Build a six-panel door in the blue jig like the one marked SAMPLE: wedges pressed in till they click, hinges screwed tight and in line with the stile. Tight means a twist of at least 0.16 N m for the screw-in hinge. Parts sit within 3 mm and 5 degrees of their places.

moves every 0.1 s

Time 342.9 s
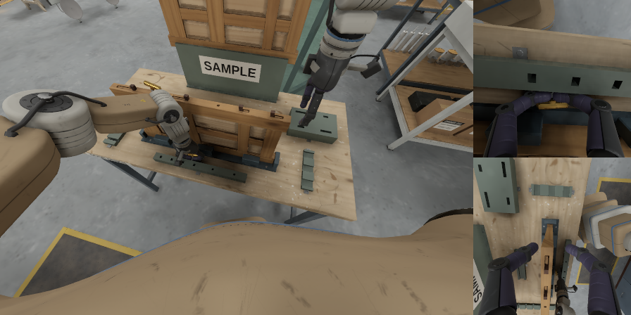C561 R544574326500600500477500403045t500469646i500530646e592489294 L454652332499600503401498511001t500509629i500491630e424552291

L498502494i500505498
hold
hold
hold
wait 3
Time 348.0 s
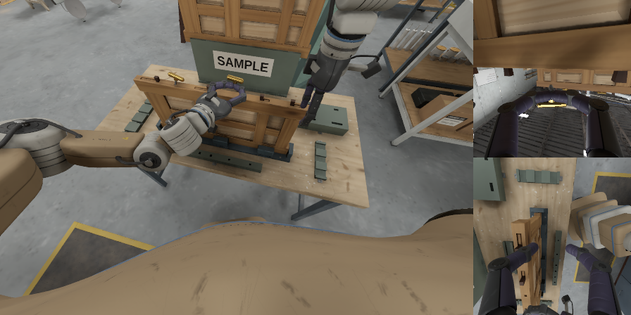C561 R545574326500600500477500403045t500469646i500530646e592489294 L502575354549506587413502549000t500507630i500493631e409561285

L513513499511500497500e525521498
L503512497
L501506496503499499500
L500501497
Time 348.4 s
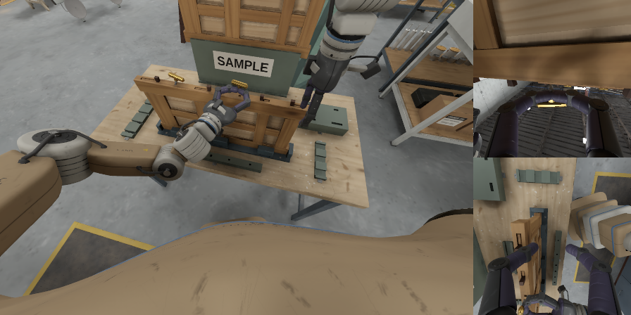C561 R545575326500600500477500403045t500469646i500530646e592489295 L504579355548500588412500548000t500507630i500493631e416567284

hold
hold
L500501496501501501500
L500504497502502502500
L500506497502503502500t500486490i500525479
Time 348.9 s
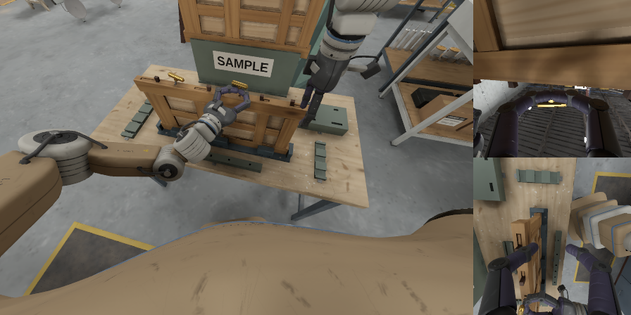C561 R545575326500600500477500403045t500469646i500530646e592489295 L504580355549500587413498549000t500507630i500492631e415567284

L500506497
L500505497501501501500
L501504496
L501504496
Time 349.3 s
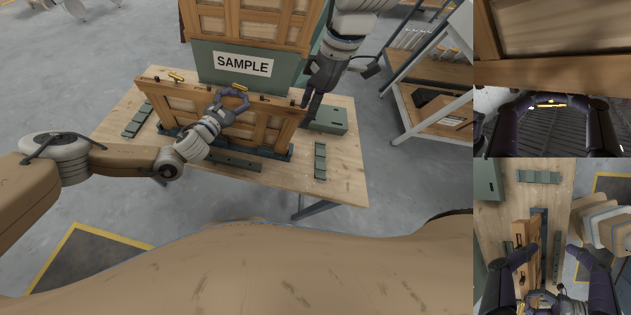C561 R545575326500600500477500403045t500469646i500530646e592489295 L504583355551500586414497551000t500507630i500492631e415568283

L500503497
L500501497
hold
hold
Lt500491494i500517488
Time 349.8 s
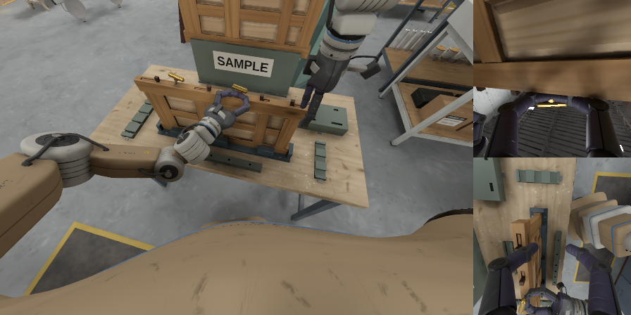C561 R545575326500600500477500403045t500469646i500530646e592489295 L504583355551500586414497551000t500507630i500492632e415568283

Lt500498499i500503498
Lt500502500i500498500
Lt500504500i500496500
Lt500508500i500492500
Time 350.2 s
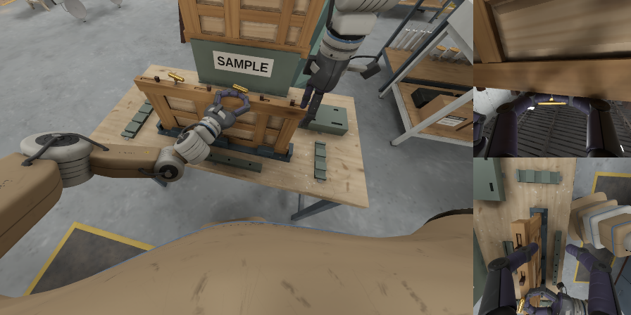C561 R545575326500600500477500403045t500469646i500530646e592489295 L504583355551500586414497551002t500509630i500491631e415568283

Lt500510500i500490499
Lt500510500i500491499
Lt500507500i500493499
L500500496
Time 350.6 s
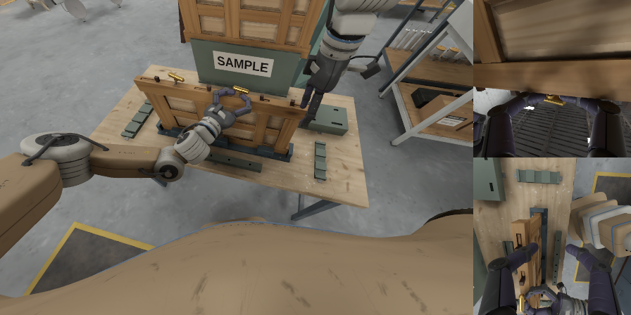C561 R545575326500600500477500403045t500469646i500530646e592489295 L504583355551500586414497551021t500520630i500482630e415568283

hold
Lt500497500i500499500
Lt500492498i500507498
L499500496t500487495i500515493
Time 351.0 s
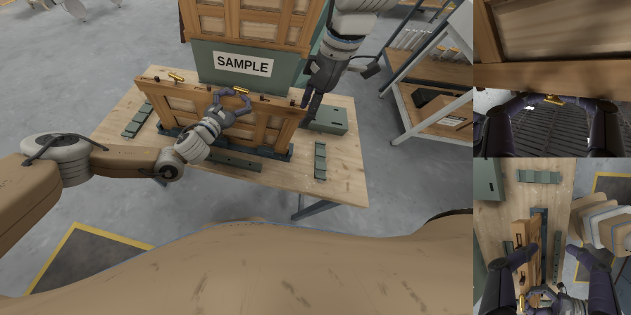C561 R545575326500600500477500403045t500469646i500530646e592489295 L504583355551500586414497551016t500516629i500483629e415568283

L499500494t500483491i500522487
L498500493t500488493i500517490
L498500492t500497499i500507498
L497500491t500502502i500502502
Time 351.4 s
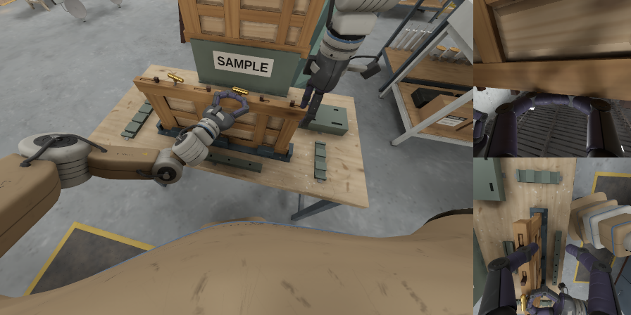C561 R545575326500600500477500403045t500469646i500530646e592489295 L503583353551500586414496551000t500507625i500494625e414568283

L495499488t500504503i500499503
L492495483t500505502i500496503
L488487475t500508504i500490505
L488484473t500506503
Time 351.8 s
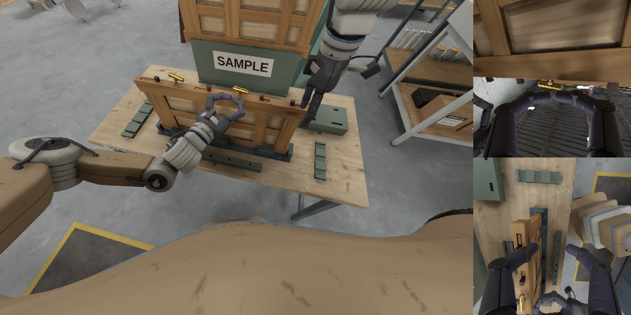C561 R545575326500600500477500403045t500469646i500530646e592489295 L499580347551500586414497551009t500514629i500489629e411569281

L492489482t500504502
L498496492i500497501e496492503
hold
hold
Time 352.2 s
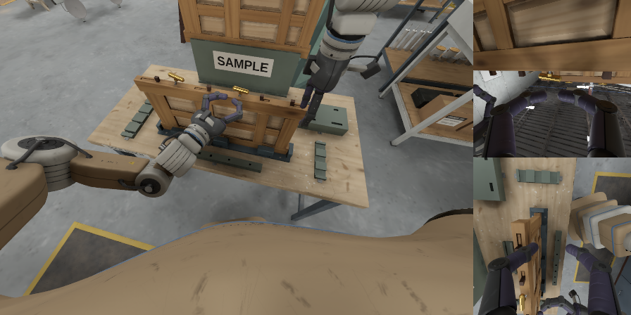C561 R545575326500600500477500403045t500469646i500530646e592489295 L498579345551500586414497551015t500517630i500485631e408568281

hold
Lt500501501i500498501
Lt500511509i500489509
Lt500529517i500469517
Lt500545515i500451515
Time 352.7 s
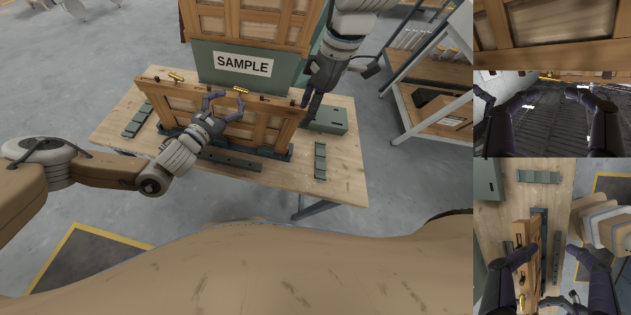C561 R545575326500600500477500403045t500469646i500530646e592489295 L498578345551500586414497551052t500535644i500466644e409568281

Lt500544507i500454507
Lt500527501
Lt500515498i500486498
hold
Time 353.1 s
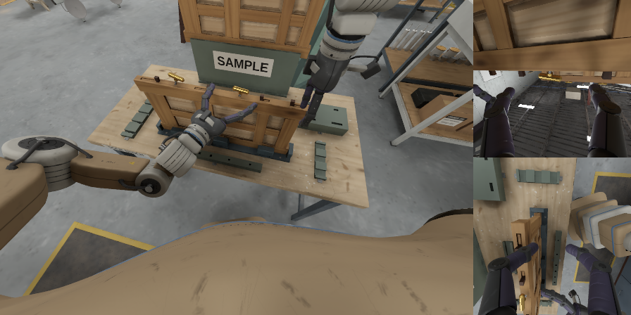C561 R545575326500600500477500403045t500469646i500530646e592489295 L498578345551500586414497551126t500573647i500427647e409568281

hold
L502484495497501506500t500492500i500510500
L503469495493502512500t500488500i500512500
L502464495492502514500t500489499i500510499e482435517
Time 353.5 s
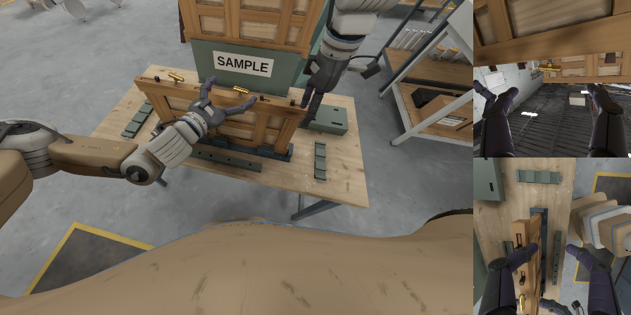C561 R545575326500600500477500403045t500469646i500530646e592489295 L498571344552511585415491553112t500565647i500436647e406560284

L500471496494501512500t500492499i500509499e487440512
L500473497495501511500t500494499i500511499e492451506
R496499495500498500500t500504500i500496500 L499479497496501509500t500495500i500512500e497469502
R487495490500493500500 L498490498497500506500t500494500i500512500e501488501
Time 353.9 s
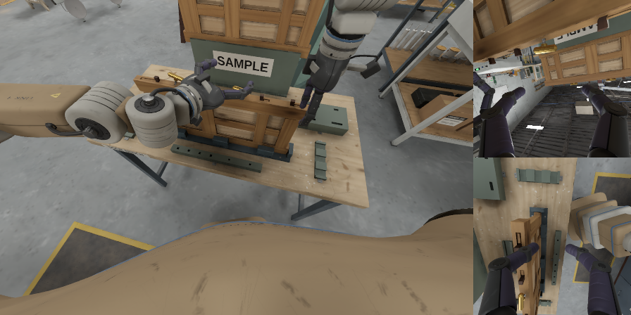C561 R544574326500600500479500402041t500471646i500529646e592489295 L498560344550522584417483554092t500557646i500448646e402540287

R477492485500487500500t500504500i500496500 L499499498t500493500i500513500e501497501
R471490482500484500500t500504500i500496500 Lt500492500i500512500
R474492483500486500500t500501500i500498500 Lt500492500i500512500
R485496489500492500500t500509498i500486497 Lt500492500i500512500
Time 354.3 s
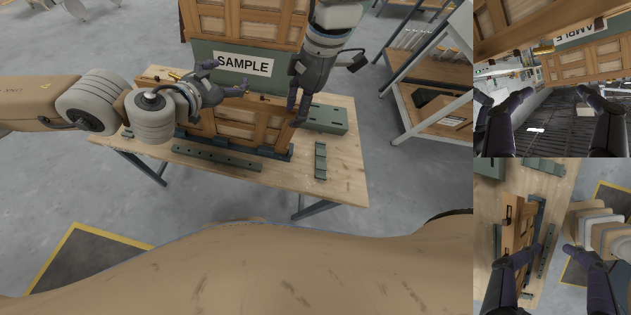C561 R534570320500600501499501400033t500475646i500525646e585485294 L498561344550524584417483554068t500548646i500462647e403538287

Rt500502500i500496500 Lt500492500i500512500
Rt500511497i500484495 Lt500492500i500512500
Rt500497502i500505502 Lt500490500i500505500
Lt500488500i500505500
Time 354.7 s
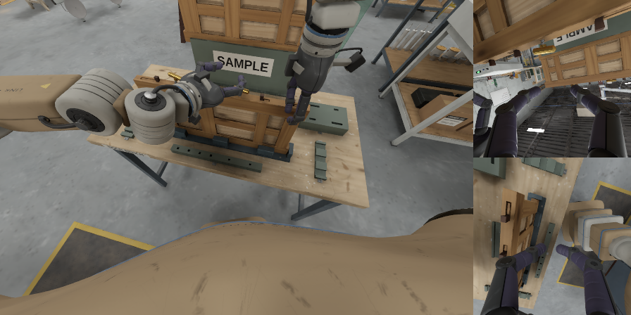C561 R533570320500600501499501400019t500480645i500516645e584485294 L498561344550524584418483554046t500537646i500474647e403538287

Rt500494502i500509503 Lt500488500i500504500
R499500496 Li500501500
R498500496 L501500497t500495499i500511498
Lt500498500i500501500
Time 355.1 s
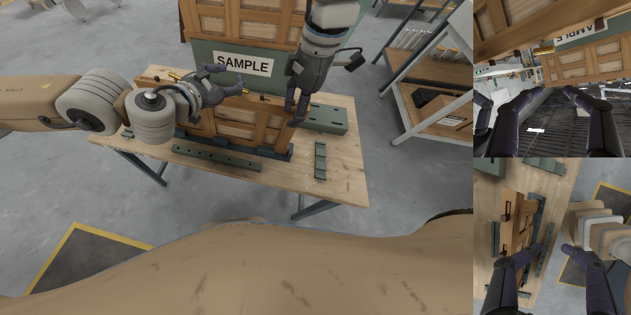C561 R533570320500600501499501400030t500476646i500523647e584485294 L498561344550524583418483554030t500526646i500479646e403538287

Lt500493499i500509498
R500501497 L501499497t500499501i500496501
Lt500499500
Li500495501 B502503497
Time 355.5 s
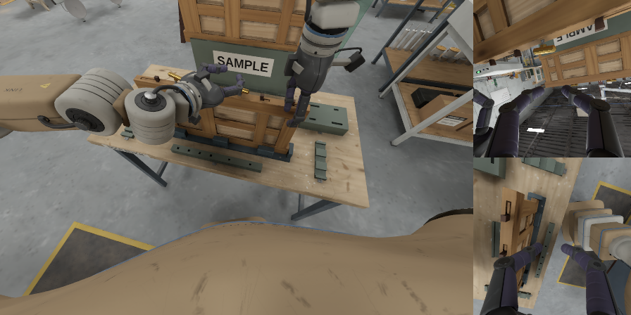C561 R533570320500600501499501400030t500476646i500523647e584485294 L498561344550524583418483554029t500524646i500478646e403538287

B508509491
B515516484
B522522477
B528529470
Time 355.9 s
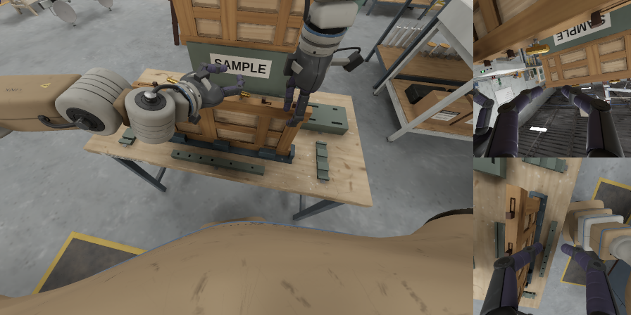C561 R533570321500600500499500400030t500476646i500523647e584485294 L498561345550524584418483554030t500524646i500477647e403538286

B534535465
L500500497 B538539460
B541542457
B544545454
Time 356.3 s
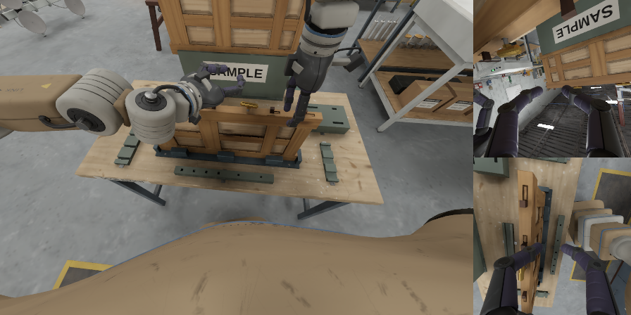C561 R533570321500600501499501400030t500476646i500523647e585485294 L498561345550524584418483554030t500524646i500477647e404538284

B544544455
B543543456
B542541457
B539539460
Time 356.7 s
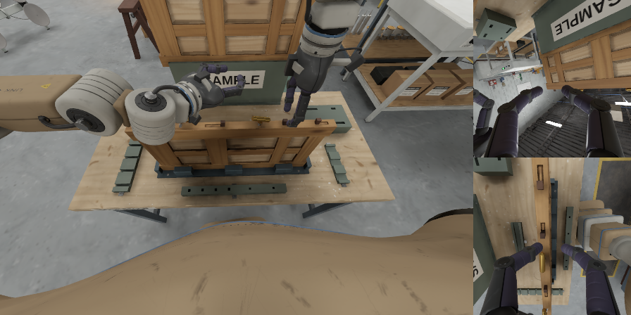C561 R533570320500600500499500400030t500476646i500523647e586485293 L498561344550524583418483554030t500524646i500477647e405538284

B534534465
B528529470
B522523476
B515517484
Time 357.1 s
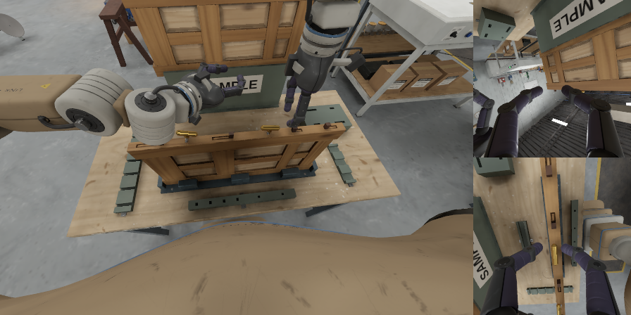C561 R533570321500600501499501400030t500476646i500523647e585485295 L498560344550523584418483554030t500524646i500477647e404538287

B508509491
hold
hold
hold
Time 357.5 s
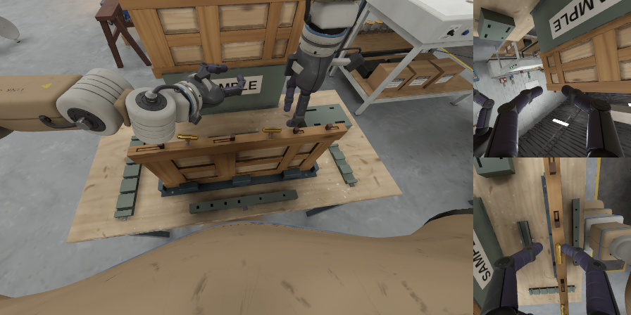C561 R533570321500600501499501400030t500476646i500523647e583485295 L498561345550524583418483554030t500524646i500477647e403538288

hold
hold
hold
hold
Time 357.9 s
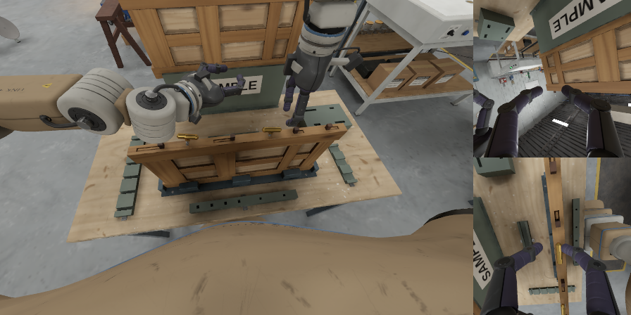C561 R533570321500600500499500400030t500476646i500523647e583485295 L498561345550524583418483554030t500524646i500477647e403538288

R501500497 L501498497500501501500
L501497494496502507500e506480504
R500501498 L499497492492503514500e515461505
L496497493489503518500e519455506
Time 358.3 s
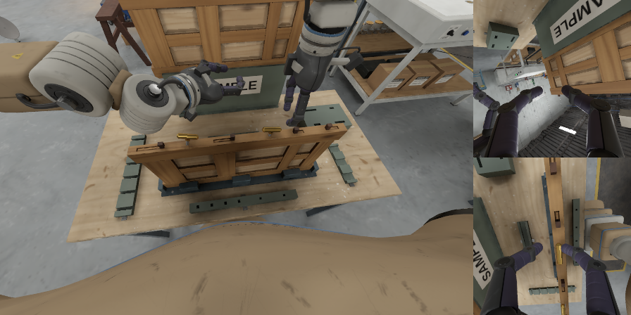C561 R533570322500600500499500400030t500476646i500523647e583485295 L497561344549535580422476558030t500524646i500477647e406530290

L492499490486504521500e517457501
L486502483482506526500
L480504474480509529500
L476506466479511529500e509464490
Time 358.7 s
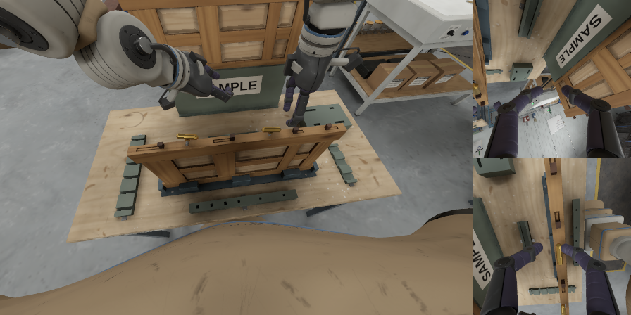C561 R533570322500600500499500400030t500476646i500523647e583485295 L490563337538567563439467572030t500524646i500477647e411512288

L473508461477513529500e508461486
L472509459476514528500e511460483
R490501491500496500500 L473508459475515525500e515468486
R473503482500490500500 L473509460474517523500e519476489
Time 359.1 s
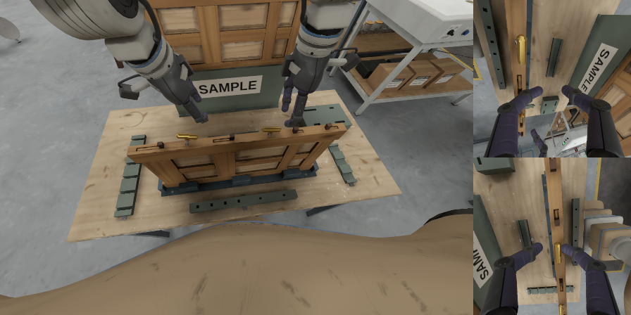C561 R530571320500600500503500400030t500476646i500523647e582485295 L478567321517594531467476591030t500524646i500477646e415494281

R468504480500488500500 L473510461474517521500e523482493
R481503487 L476510466477515516500e525489497
R494501494 L484508474482512511500
L494505486490506506500
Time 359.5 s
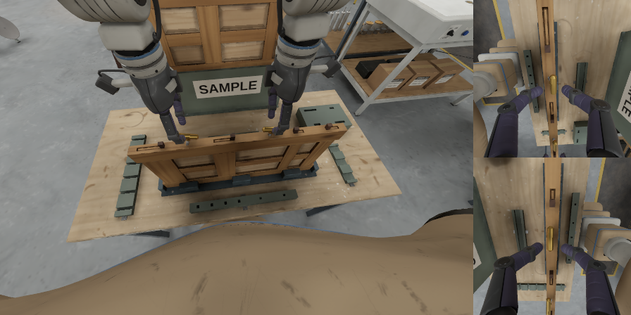C561 R524571316500600501512501401030t500476646i500523647e576485296 L469571309501600502487498599030t500524646i500477646e422487277

hold
hold
hold
R501509500496499503500 L504510502490498507500e543506508
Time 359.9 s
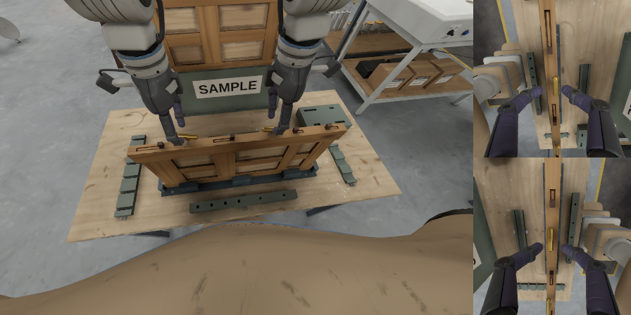C561 R524571316500600500512500401030t500476646i500523647e576485296 L469571308499600499487501599030t500524646i500477646e423487278

R503518502492498506500 L508519506482497514500e577515511
R506520502493498506500 L509518507486498511500
R504514499 L505512500496499504500
R498507495 L498509494
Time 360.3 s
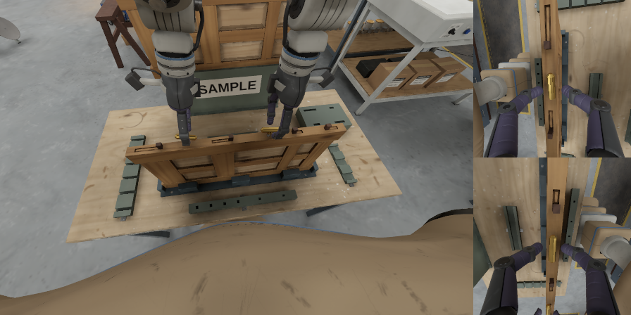C561 R524578317493599492514493401030t500476646i500523647e579491300 L471577310487598483484515598030t500524646i500477646e441491280

R495504495t500505500i500495500 L495506492t500496500i500505500
L497504495
Rt500505500i500495500 Lt500496500
Rt500505500i500495500 Lt500496500i500505500
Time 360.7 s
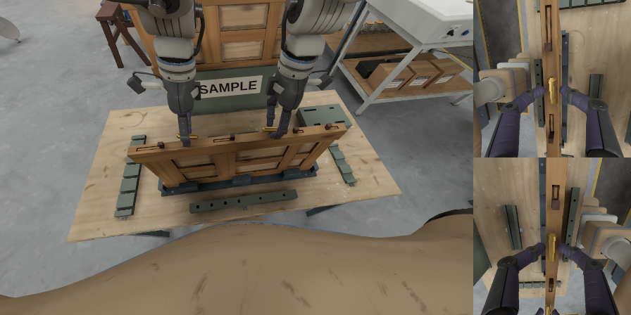C561 R524579317494600493514494401020t500481646i500518647e580491301 L471578310487598483484515598022t500520646i500481646e441491281

Rt500505500i500495500 Lt500496500i500505500
Rt500505500i500495500 Lt500496500i500505500
Rt500505500i500495500 Lt500496500i500505500
Rt500503500i500495500 Lt500496500i500505500
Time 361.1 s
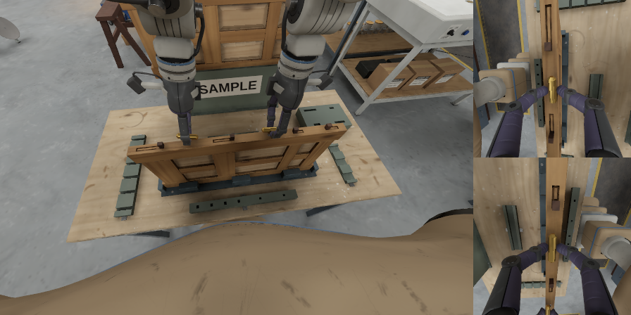C561 R524579317494600493514494401011t500486647i500514647e580491301 L471578310487598483484514598012t500515646i500487647e441491281

Rt500506497i500491496 Lt500496500i500505500
Rt500515492i500476488 Lt500496498i500508497
Rt500525486i500465477 Lt500486493i500522488
Rt500526485i500463475 Lt500477487i500535478
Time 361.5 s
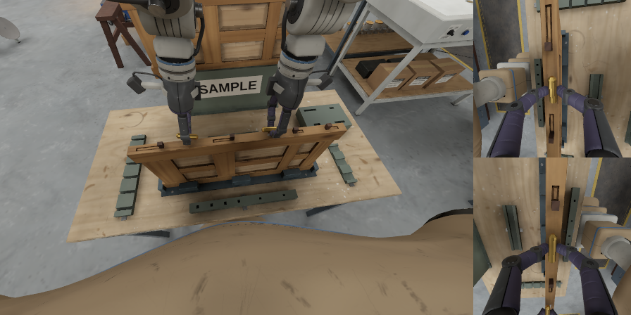C561 R524579317494600493514494401007t500488645i500512646e580491301 L471578310487598483484514598008t500513645i500489646e441491281

Ri500463476 L498501496501500499500t500474486i500536476
R498499495504500496500 L496500494509501493500i500536476
R497498494508501493500 L493500491518502485500
R494498492510501490500t500525486 L491500489522503481500
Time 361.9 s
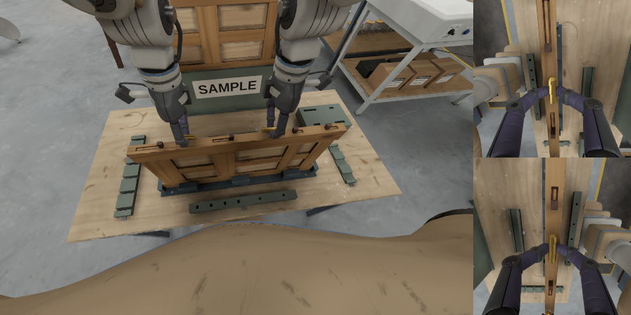C561 R524579317500600500513500401007t500489645i500512646e576489299 L470578309500600500487500599006t500512645i500489646e427490280

R495498493509500491500 L493500489521503482500
R498499495506498494500 L497500492514500488500
R500499497502497498500 L500500496505498495500
R501500498 L502500498
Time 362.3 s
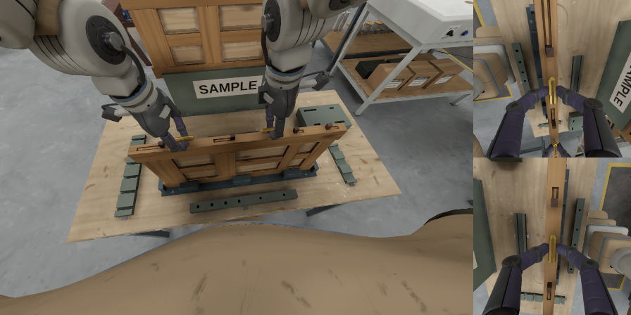C561 R523578316507599507516506402007t500489645i500512646e569487298 L469579308514598517486485598006t500512645i500489646e411491277

hold
hold
hold
R500502498497500501500 L502501498498499503500
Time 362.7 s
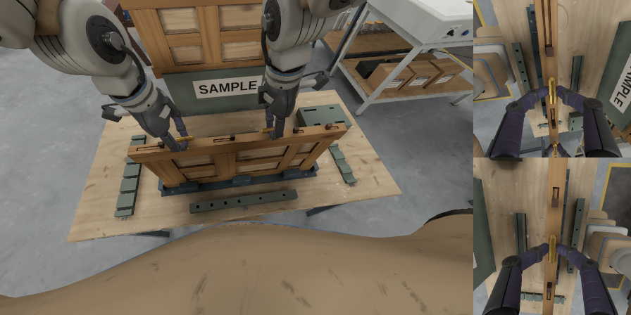C561 R523578316507600507516505402007t500489645i500512646e569487298 L469579308513598516486486598006t500512645i500489646e411491277

R501504499494500501500 L503502499495498505500
R502504499494501501500 L503503499
R501503498 L502503498
R500503497
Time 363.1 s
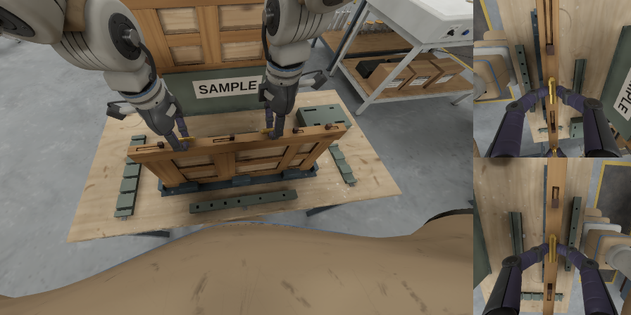C561 R524579316506600500516499401007t500489645i500512646e570489299 L470580308509599512485489598006t500512645i500489646e415491278

L500502497
hold
hold
R500503497500504500500 L500502497500504501500
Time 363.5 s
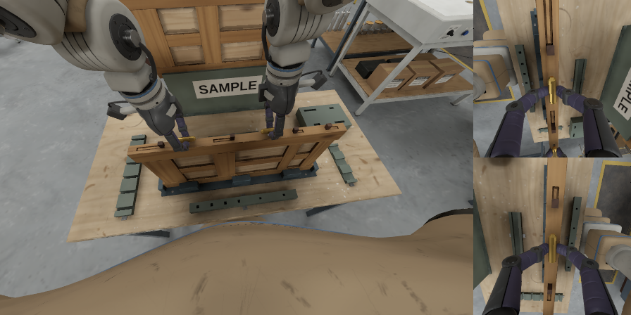C561 R524580317506600500515500401007t500489645i500512646e570489299 L470580308509599512485489598006t500512645i500489646e415491279

R500503497500508500500 L500502497500508501500
R500503497500515500500 L500502497500515500500
R500503497500522499500 L500502498499522500500
R500502497500530500500 L500502498499530500500e498504503
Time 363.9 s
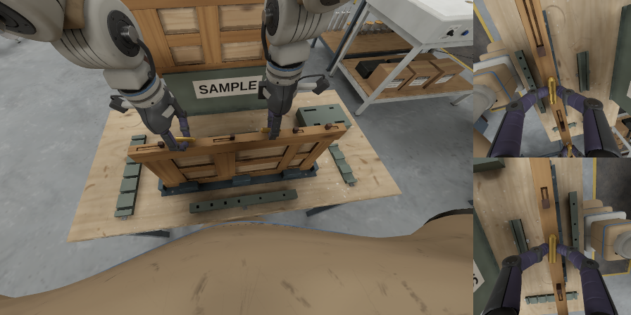C561 R524580317506600499490500400007t500489645i500512646e571490300 L470580308511599509510490599006t500512645i500489646e414491279

R500502497500536500500t500519491i500470484 L500501497499536500500t500481490i500528484
R500502497500534501500t500507498i500489496 L500501498499535504500t500493497i500510496
R500502496501531502500t500499500i500501500 L501500498498532508500t500501500i500499500
R500502496502530504500t500497500i500503500e505508505 L502500498498531510500t500503500i500497500
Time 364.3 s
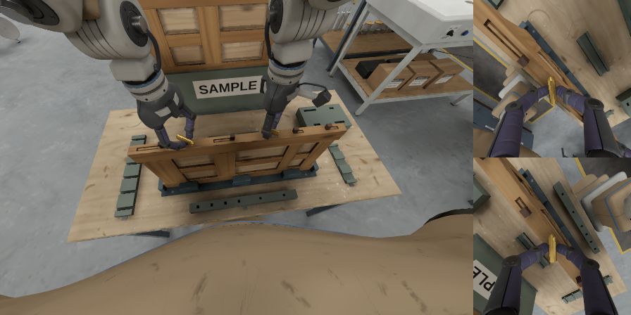C561 R524580316503600498446500416010t500487645i500514647e573492302 L470580308507600502555495583010t500514645i500487646e418490278

R500501496502531503500t500495500i500505500 L501500499498532510500t500505500i500496500
R500500496502540502500t500492500i500508500e500505503 L500499498499543507500t500508501i500492500
R499500496501551501500t500491500e497504503 L500499497500554502500i500491500
R499500497500556500500t500496500i500504500e495506504 L500500497500559500500t500503501i500494500
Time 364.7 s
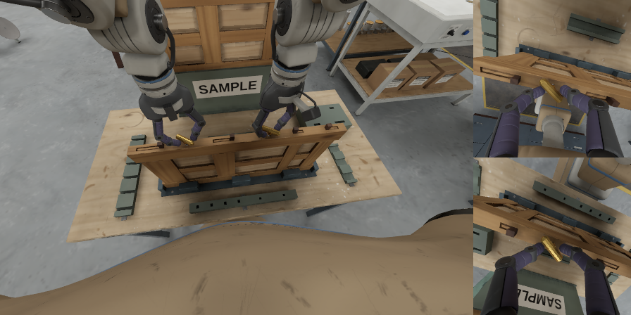C561 R523580316500600500407500463026t500478645i500521646e575492302 L469579308499600499595501532025t500521646i500479646e426486277

R499500497499554500500e494506505 L500501498500561499500i500498500
R500501497500535500500 L500501498500561499500
R500500497500510500500t500500501i500498500 L500499498500553499500t500503500i500498501
R500497497500478500500t500499500i500499500 L500497497500513500500i500498500e507502501
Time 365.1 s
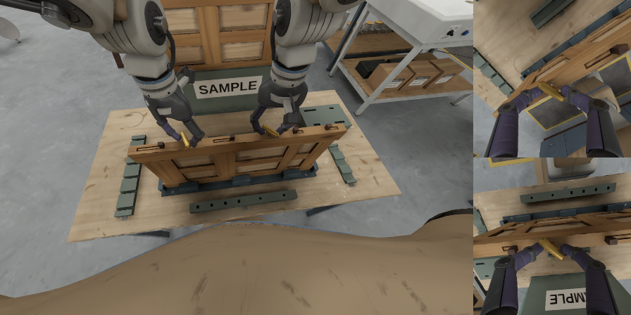C561 R523580316500600500400500498027t500478646i500521647e575493302 L469580308499600499591500458030t500523646i500477647e429483274

R500494497500453500500i500501500 L500494497500469500500t500503499i500498500
R500491497500442500500i500503500e493492494 L500492497500444500500t500501500
R499490497500439500500t500499500e492490493 L500491498500439500500
R499492497500440500500e491492494 L500492498500440501500
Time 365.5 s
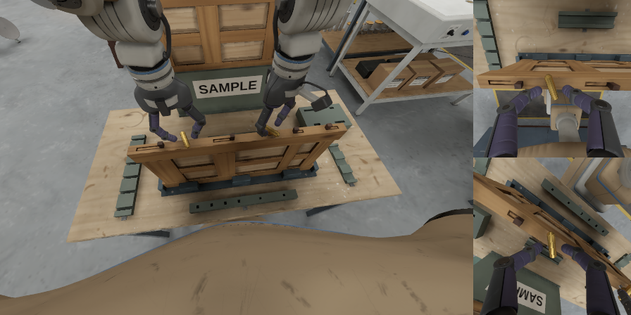C561 R523576316500600500433500425030t500476646i500523647e575488299 L469576309500600499595501531033t500525646i500476647e427483274

R500494497500438500500e491494495 L501494497500438501500
R500496497500439500500e491495497 L501497496500439501500
R500498497500439500500t500499500e490497498 L500499497500439500500
R500500497500438500500 L500501497500438500500
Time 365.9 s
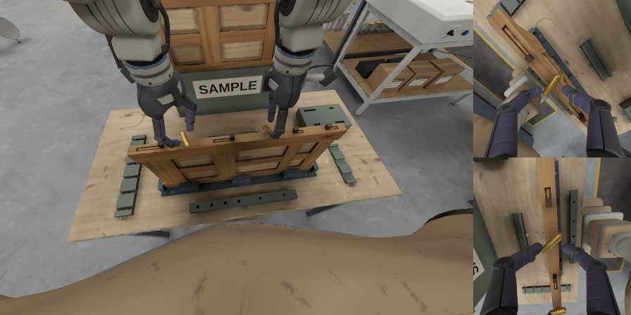C561 R523575316500600500514500401031t500476646i500524647e574484295 L470574309500600499538501593033t500525646i500476647e425486277

R500501497500438500500 L500501497500438501500
R500500498500438500500 L500500497500438501500
R500500497500439500500e488497497 L500501497500439501500e504508507
R499500497500439500500 L500501497500439501500e505505505
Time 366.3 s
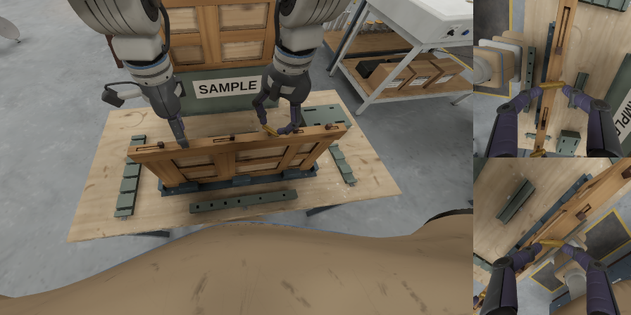C561 R523575316500600500585499448032t500475646i500524647e573481292 L469574308499600499453500588033t500525646i500476647e424490279

R500500497500438500500 L500501497500438501500e506503503
R500502498500439501500 L501503496500439500500e505506505
R500506498500443501500 L501506497500443500500e503511508
R500511498500460500500 L500511497500460500500
